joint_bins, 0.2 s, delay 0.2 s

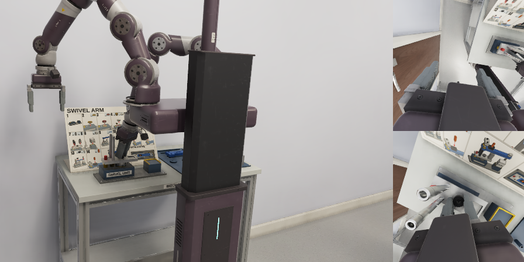R joints -61 51 26 92 59 -9 -36, 297 179 97, 24 17 -95, 61 -79 1, 27. L joints 54 22 7 116 -1 35 -53, 268 475 312, 0 1 -100, 0 -100 -1, 94. Torso joints 851. Base. Camera -1060 650 551, 83 -51 -23, -51 -86 7

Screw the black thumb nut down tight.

143 98 203 52 122 175 44 113 128 132 122 131 128 128 128 255 128 128 128 128
